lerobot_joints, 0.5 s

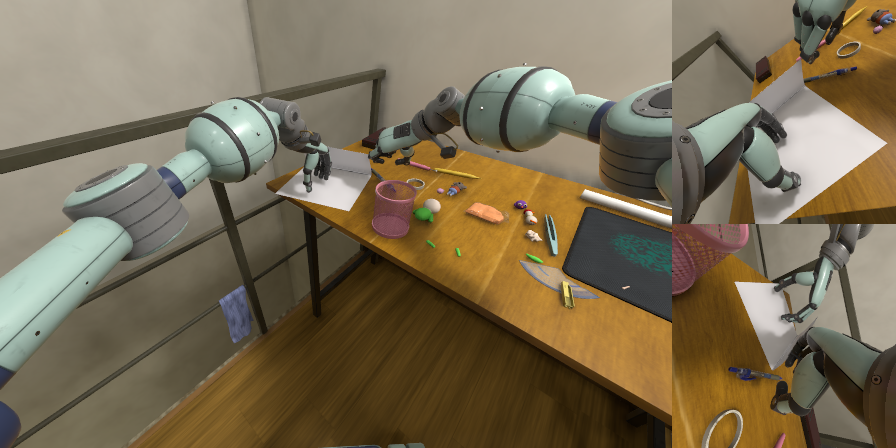R joints 106 23 -124 50 -30 37 91, 786 -175 801, 53 -9 -84, 17 98 0, 14, tips 18 26 106, 17 67 107, 6 43 74, -10 40 66. L joints 86 4 -73 38 73 -61 1, 760 20 767, -1 2 -100, -85 52 2, 60, tips 15 -9 124, 21 -84 125, 4 -85 125, -12 -85 122. Torso joints 166. Camera 132 -4 1123, 78 -3 -63, -4 -100 0
{"right_j1.pos": 105.6, "right_j2.pos": 23.1, "right_j3.pos": -124.4, "right_j4.pos": 49.8, "right_j5.pos": -29.9, "right_j6.pos": 37.4, "right_j7.pos": 90.5, "right_grip.pos": 15, "right_thumb_x.pos": 17.5, "right_thumb_y.pos": 26.1, "right_thumb_z.pos": 106.2, "right_index_x.pos": 17.4, "right_index_y.pos": 67.5, "right_index_z.pos": 107.3, "right_middle_x.pos": 6.2, "right_middle_y.pos": 43.5, "right_middle_z.pos": 74.5, "right_ring_x.pos": -10.2, "right_ring_y.pos": 40.0, "right_ring_z.pos": 66.2, "left_j1.pos": 86.1, "left_j2.pos": 4.3, "left_j3.pos": -72.8, "left_j4.pos": 38.0, "left_j5.pos": 72.8, "left_j6.pos": -60.5, "left_j7.pos": 0.6, "left_grip.pos": 63, "left_thumb_x.pos": 15.3, "left_thumb_y.pos": -9.5, "left_thumb_z.pos": 124.3, "left_index_x.pos": 20.8, "left_index_y.pos": -84.5, "left_index_z.pos": 125.4, "left_middle_x.pos": 4.2, "left_middle_y.pos": -84.5, "left_middle_z.pos": 125.3, "left_ring_x.pos": -12.3, "left_ring_y.pos": -84.8, "left_ring_z.pos": 121.6, "t1.pos": 166.3}

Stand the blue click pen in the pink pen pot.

{"right_j1.pos": 105.3, "right_j2.pos": 22.9, "right_j3.pos": -124.2, "right_j4.pos": 49.3, "right_j5.pos": -29.8, "right_j6.pos": 37.7, "right_j7.pos": 90.3, "right_grip.pos": 15, "right_thumb_x.pos": 17.6, "right_thumb_y.pos": 25.9, "right_thumb_z.pos": 106.3, "right_index_x.pos": 17.2, "right_index_y.pos": 68.0, "right_index_z.pos": 107.5, "right_middle_x.pos": 6.0, "right_middle_y.pos": 43.5, "right_middle_z.pos": 74.9, "right_ring_x.pos": -10.2, "right_ring_y.pos": 40.0, "right_ring_z.pos": 66.5, "left_j1.pos": 84.8, "left_j2.pos": 2.6, "left_j3.pos": -71.8, "left_j4.pos": 33.9, "left_j5.pos": 73.7, "left_j6.pos": -59.0, "left_j7.pos": -3.8, "left_grip.pos": 63, "left_thumb_x.pos": 14.5, "left_thumb_y.pos": -8.6, "left_thumb_z.pos": 124.5, "left_index_x.pos": 20.8, "left_index_y.pos": -84.3, "left_index_z.pos": 125.4, "left_middle_x.pos": 4.2, "left_middle_y.pos": -84.7, "left_middle_z.pos": 125.3, "left_ring_x.pos": -12.3, "left_ring_y.pos": -85.0, "left_ring_z.pos": 121.6, "t1.pos": 166.3}
